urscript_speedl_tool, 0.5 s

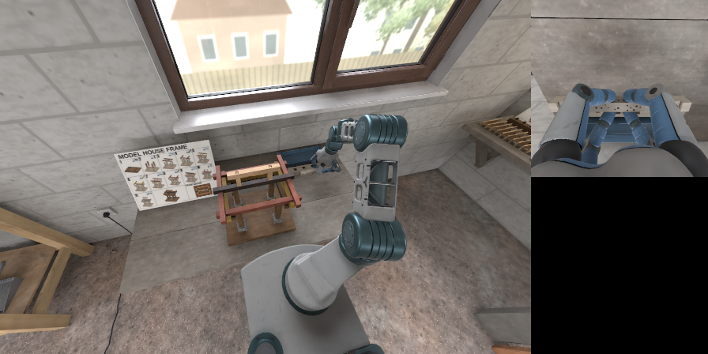R 298 728 632, -4 99 13, -86 -10 50, 26, tips 0 -22 157, 22 0 157, 0 23 157, -23 0 157. Base. Head -14 52. Camera 827, 0 78 62, 100 0 0

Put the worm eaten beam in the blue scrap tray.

speedl(in_tool([-0.123, 0.163, 0.039, -0.06, -0.08, 0.01]), a=5)
rq_move(238)
set_thumb([0.000, 0.000, 0.000])
set_index([0.000, 0.000, 0.000])
set_middle([0.000, 0.000, 0.000])
set_ring([0.000, 0.000, 0.000])
set_base([0.000, 0.000, 0.000])
set_head([0.00, 0.00])
